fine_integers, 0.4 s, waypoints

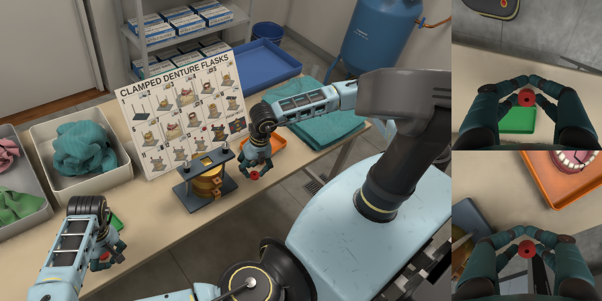R 439 -149 44, 0 0 -100, -46 -89 0, 0, tips 19 -10 127, 19 5 125, -19 20 131, -19 -21 130. L 442 350 39, 1 0 -100, -17 99 0, 0, tips 19 9 127, 19 -5 125, -19 -20 130, -19 20 130. Base. Camera -21 401 900, 50 -46 -74, -62 -78 7
43924,-14886,4408,-30527,7369,-36,0,1857,-974,12714,1857,460,12542,-1857,2039,13082,-1857,-2094,13049,44239,34982,3920,-2632,31221,28,0,1887,923,12699,1857,-463,12547,-1857,-2016,13032,-1857,2048,13037,0,0,0

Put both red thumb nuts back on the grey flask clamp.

46865,-11497,19669,-31407,-203,61,0,1857,-865,12629,1857,345,12515,-1857,158,12349,-1857,-234,12348,45578,24364,14683,-2632,31328,25,45,1890,808,12647,1857,-265,12471,-1857,-249,12374,-1857,271,12380,3,10,1
